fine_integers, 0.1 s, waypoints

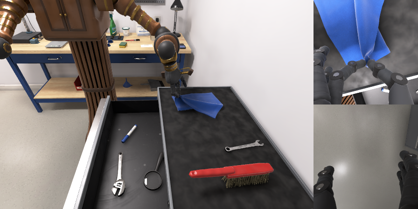R 699 -237 315, 0 0 -100, 0 100 0, 126, tips 0 -75 145, 23 74 147, 0 74 147, -23 74 147. L 465 581 230, 3 30 -95, 92 -38 -9, 1, tips 0 12 144, 23 -77 145, 0 -7 145, -23 -78 146. Camera 1132 426 708, -77 6 -63, 6 100 2
69931,-23734,31544,-2,-31412,0,12610,0,-7529,14510,2303,7361,14675,0,7361,14675,-2303,7361,14675,46501,58054,22951,-24139,-15928,-2773,140,0,1227,14411,2303,-7730,14505,0,-683,14469,-2303,-7754,14561

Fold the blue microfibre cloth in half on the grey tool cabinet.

69957,-23687,31498,-8,-31415,11,12610,0,-7528,14510,2303,7361,14675,0,7361,14675,-2303,7360,14675,45855,57966,22052,-24684,-15891,-2410,0,0,63,13904,2303,-7699,14521,0,851,13739,-2303,-7771,14469
